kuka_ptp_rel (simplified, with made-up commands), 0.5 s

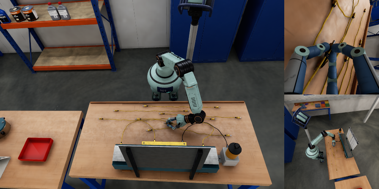R joints -23 49 88 131 -81 31, 467 17 34, -12 -83 -55, -90 -14 41, 7, tips 0 -13 146, 7 4 144, -11 9 146. Torso joints 280. Base. Camera 1204 -18 1310, -62 -11 -78, -6 99 -10

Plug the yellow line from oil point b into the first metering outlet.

PTP_REL {A1 -1.92, A2 1.07, A3 -0.68, A4 2.12, A5 -1.17, A6 1.47}
GRIP(0.0)
